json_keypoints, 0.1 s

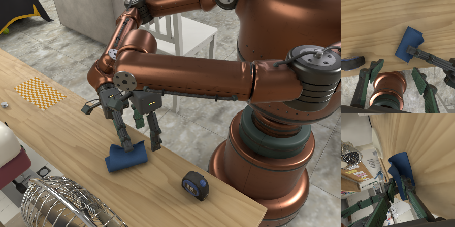R 620 -264 787, 45 82 -36, -18 -31 -93, 19. L 589 -207 857, -1 1 -100, -38 -92 0, 85. Camera 971 173 1466, -56 -43 -71, -61 80 -1
{"right": {"points": [566.1, -361.8, 830.2, 623.8, -257.7, 805.2, 616.8, -270.1, 768.4]}, "left": {"points": [590.1, -207.6, 977.2, 569.1, -255.1, 857.0, 609.0, -158.1, 857.4]}}

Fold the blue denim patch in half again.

{"right": {"points": [566.1, -361.6, 830.3, 623.8, -257.5, 805.3, 616.8, -269.9, 768.5]}, "left": {"points": [597.0, -213.5, 954.6, 574.1, -260.6, 834.6, 619.1, -165.8, 834.6]}}
